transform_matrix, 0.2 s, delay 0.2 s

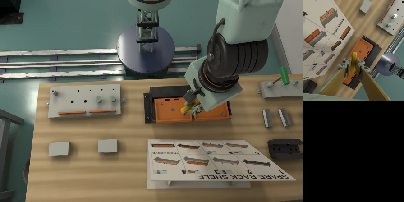R 776 88 201, 0 0 -100, -92 -40 0, 17. Base. Camera 977 -108 871, -32 8 -94, 7 100 6
matrix: 0.398 -0.917 -0.002 0.776 -0.917 -0.398 0.000 0.088 -0.001 0.002 -1.000 0.201; gripper: 0.017
base: 0.000 0.000 0.000

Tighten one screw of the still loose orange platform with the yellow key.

matrix: 0.788 -0.616 -0.001 0.776 -0.616 -0.788 -0.002 0.088 0.000 0.002 -1.000 0.198; gripper: 0.000
